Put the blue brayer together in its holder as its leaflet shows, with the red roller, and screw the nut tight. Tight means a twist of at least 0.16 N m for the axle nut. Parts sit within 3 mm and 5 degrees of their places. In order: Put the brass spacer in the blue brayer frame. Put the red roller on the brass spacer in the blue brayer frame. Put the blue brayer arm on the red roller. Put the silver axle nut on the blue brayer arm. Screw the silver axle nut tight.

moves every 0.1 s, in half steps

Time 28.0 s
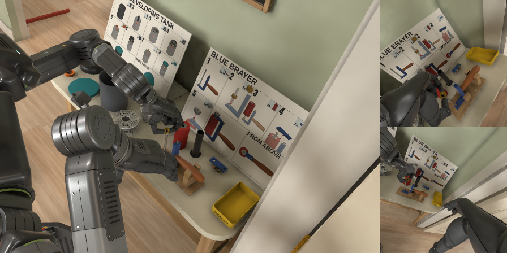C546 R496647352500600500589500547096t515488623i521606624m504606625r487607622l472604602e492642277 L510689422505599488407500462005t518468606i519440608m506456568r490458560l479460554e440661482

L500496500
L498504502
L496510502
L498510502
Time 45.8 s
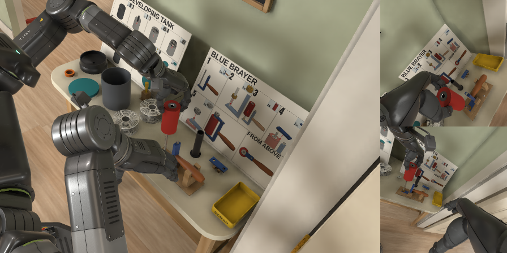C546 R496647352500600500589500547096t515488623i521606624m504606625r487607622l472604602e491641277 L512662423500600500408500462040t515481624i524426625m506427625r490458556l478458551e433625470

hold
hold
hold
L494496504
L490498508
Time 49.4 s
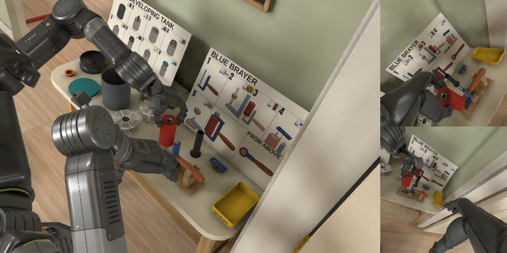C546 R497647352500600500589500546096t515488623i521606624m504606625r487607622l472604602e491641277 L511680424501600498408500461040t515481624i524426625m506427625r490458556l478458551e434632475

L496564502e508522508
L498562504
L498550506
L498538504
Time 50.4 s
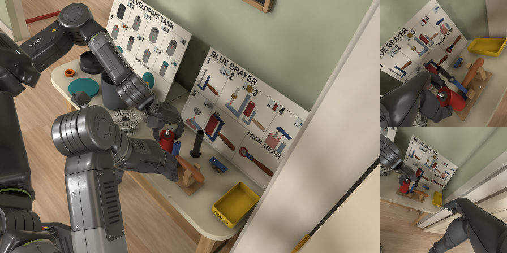C546 R496647352500600500589500547096t515488623i521606624m504606625r487607622l472604602e491641277 L511695424501600498408500461040t515481624i524426625m506427625r490458556l478458551e437639477

L496498500t500501500i500499500m500499500
L498494500500500500500t500501500i499498500m500498500
L498480500t500501500i500497500m500498500
L500460498t500502500i500497500m500497500
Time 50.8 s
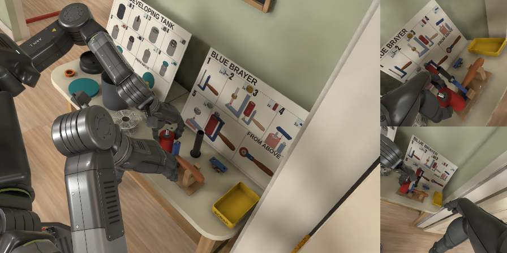C546 R496647352500600500589500547096t515488623i521606624m504606625r487607622l472604602e491641277 L511694424501600499408500461045t515484624i524423626m506424626r490458556l478458551e437638477

L500440496t500508500i500492500m500492500r500500503l501502502
L498430496t500508500m500491500r500501504l500501503e491464484
L496436498t500506500r501503504l501502506e489468488
L496450500t500502500r500501505l500501503
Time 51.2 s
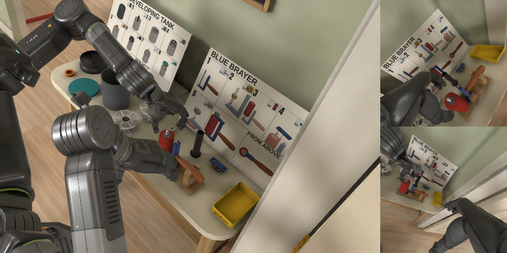C546 R496646352500600500589500547096t515488623i521606624m504606625r487607622l472604602e491641277 L511682424501600499408500461060t515491625i524416626m506416626r490459560l478459554e435633475

L496472502l501502504
Lr500500504l501501503
Lr500500502
Lr500500502l500500502
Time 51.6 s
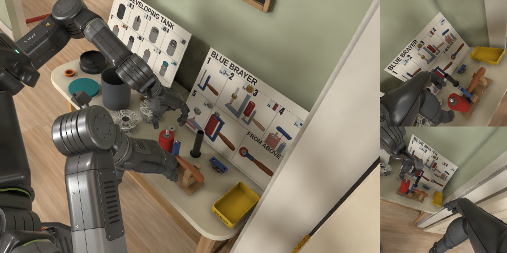C546 R497647352500600500589500547096t515488623i521606624m504606625r487607622l472604602e491641277 L511679424501600499408500461061t515491625i524415626m506415625r490460565l479461559e434632475

Lr500500502
L504498504500508498500
L519496511500522498500
L533498521500540500500
L545498526502556500500
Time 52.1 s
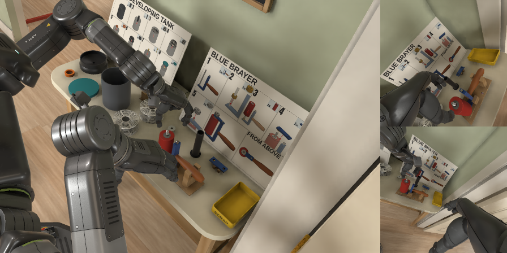C546 R496647351500600500589500547096t515488623i521606624m504606625r487607622l472604602e491641277 L515679425501600499404500474061t515491625i524415626m506415625r490460566l478461560e434634477

L553498532502566500500
L556496534502568500500
L554494534500568500500e522548503
L551492532500570498500e528546493
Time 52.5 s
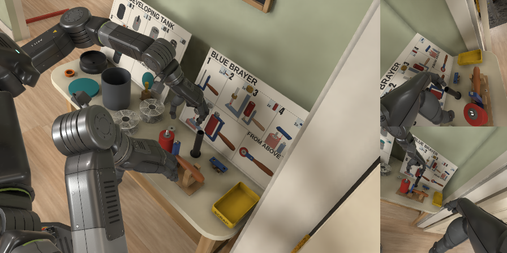C546 R497647352500600500589500547096t515488623i521606624m504606625r487607622l472604602e491641277 L525679431499600500402499518061t515491625i524415626m506415625r490460566l478461560e437644480

L549492532500568498500e537540478
L549494530502568498500
L545498524502560498500
L539496518502550498500
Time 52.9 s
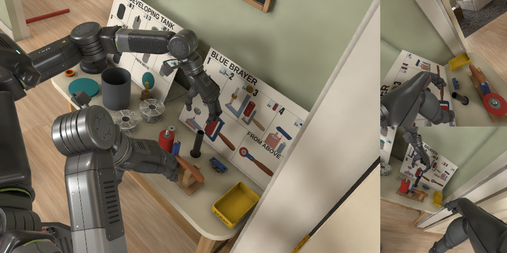C546 R497647352500600500589500546096t515488623i521606624m504606625r487607622l472604602e491641277 L536678437500600500419500558061t515491625i524415626m506415625r490460566l478461560e446651473

L523498513502532498500
hold
L498498504
hold
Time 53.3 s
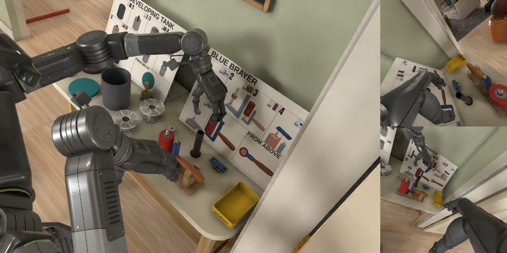C546 R496647352500600500589500546096t515488623i521606624m504606625r487607622l472604602e491641277 L539678438500600500428500569061t515491625i524415626m506415625r490460566l478461560e450652467

L498496502500500500500
hold
hold
B500499500
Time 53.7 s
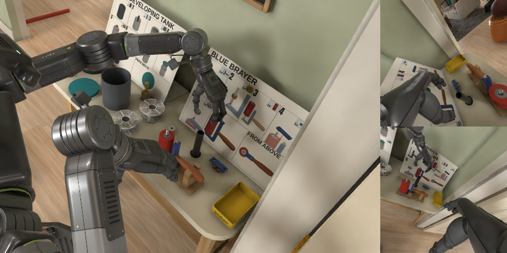C546 R497647352500600500589500547096t515488623i521606624m504606625r487607622l472604602e491641277 L539678438500600500428500569061t515491625i524415626m506415625r490460566l478461560e450652466

B503491499
B508478497
B513464496
B515457495
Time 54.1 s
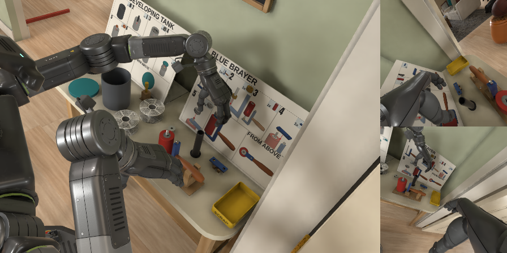C546 R501646347501600499589500546096t515488623i521606624m504606625r487607622l472604602e497641270 L544677433501600500428501570061t515491625i524415626m506415625r490460566l478461560e457652460

B514457495
B511467496
B506482498
hold
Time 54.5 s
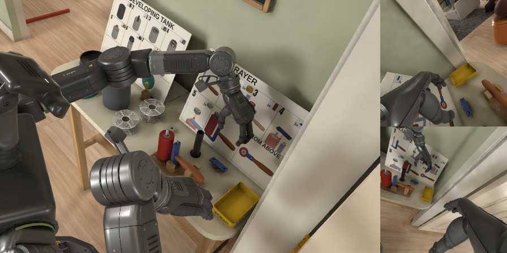C546 R514647332499600501589500545096t515488623i521606624m504606625r487607622l472604602e506641259 L558678418500600501429499571061t515491625i524415626m506415625r490460566l478461560e468652450

hold
hold
hold
hold
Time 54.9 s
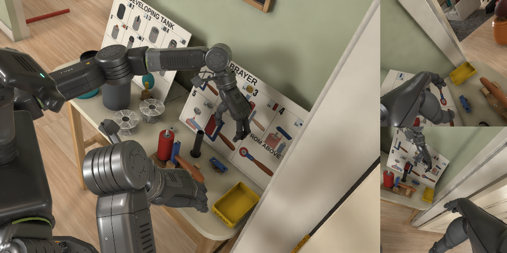C546 R512646335500600500589500545096t515488623i521606624m504606625r487607622l472604602e506641259 L556678421500600500429500571061t515491625i524415626m506415625r490460566l478461560e468652450

hold
hold
hold
R496498502 L496498502
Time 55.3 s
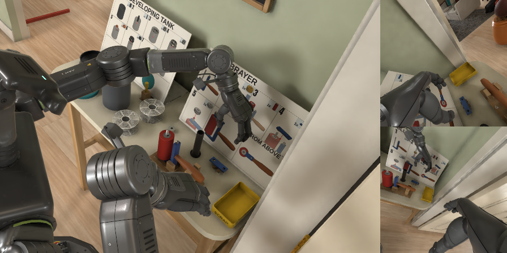C546 R512647334500600500589500545096t515488623i521606624m504606625r487607622l472604602e506641259 L556678420500600500429500571061t515491625i524415626m506415625r490460566l478461560e468652450

L498498498t500503500i499495500m500507498
Lt500510501i496488501m499526486
Lt500517500i494484500m499536468
Lt500517498i493485497m500532456
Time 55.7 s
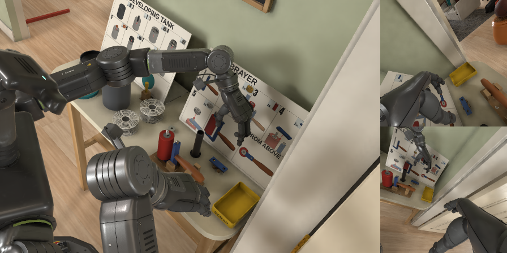C546 R513647334500600500589500545096t515488623i521606624m504606625r487607622l472604602e506642259 L557678419500600500429500571064t515501625i520403626m505440611r490460566l478461560e468652450

Li495491497m501516464
hold
Lm500501493
hold
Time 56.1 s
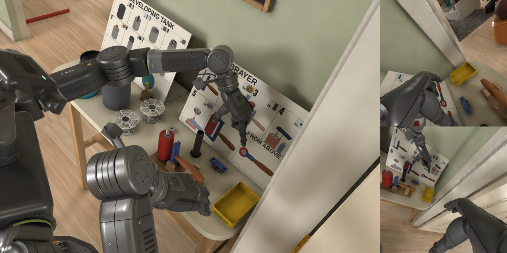C546 R513647334500600500589500545096t515488623i521606624m504606625r487607622l472604602e506642259 L557678420500600500429500571071t515512623i515394623m506456575r490460566l478461560e468652450

Lm500500499
L496500500t500494502i500506502
L496518500t500490501i500512502
L496544500t500491501
L496576502
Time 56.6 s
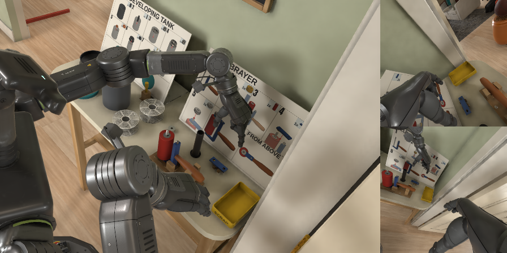C546 R513647334500600500589500545096t515488623i521606624m504606625r487607622l472604602e506642259 L556682420500600501429500571057t515503625i515405626m506456574r490460566l478461560e468654451

L498598504t501500500i500501500
L498612506t500493501i500507501m500500499r500500499l500500499e493560524
L498612502t500498500i499500500m500501500r500500499l501500500e495556518
L498594500i500499500m500501500r499500500
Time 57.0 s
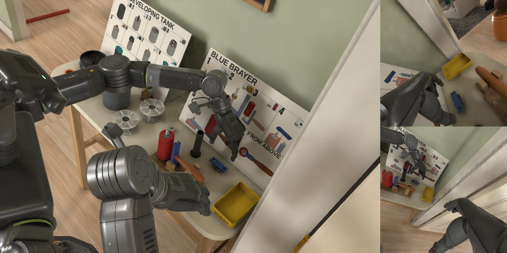C546 R513647334500600500589500545096t515488623i521606624m504606625r487607622l472604602e506642259 L557702420500600500429500571050t515498625i515410626m506456574r490460566l478461559e467665456

L500572500m500500501r500500501
R496496500 L500538500
hold
hold
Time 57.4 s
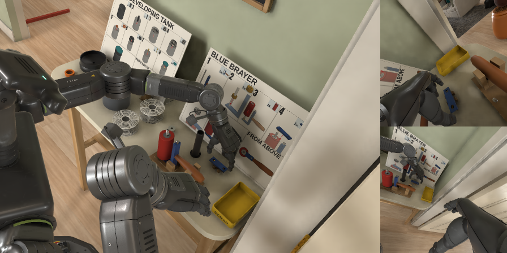C546 R513647334500600500589500545096t515488623i521606624m504606625r487607622l472604602e506642259 L557712420500600500429500571054t515500624i515406626m506457575r490460566l479461560e467671457

hold
L498510502
L498520502
L498528502
